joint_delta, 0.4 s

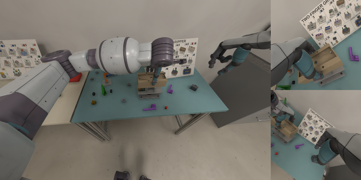R joints 127 77 -87 125 85 -66 25, 614 -297 299, 0 0 -100, 90 43 0, 16, tips 21 33 154, 23 84 155, 9 54 93. L joints 101 29 -78 121 44 -109 95, 647 -11 165, 0 1 -100, -96 -27 0, 84, tips 22 -7 153, 30 -111 155, 6 -111 154. Torso joints 457. Base. Head 11 51. Camera 203 14 559, 62 12 -77, 18 -98 0

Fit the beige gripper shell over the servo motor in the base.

R500500500500500500500499t500500500i500499499m500500499 L515503478499509515514485t502472498i500519499m500509499 B500500500
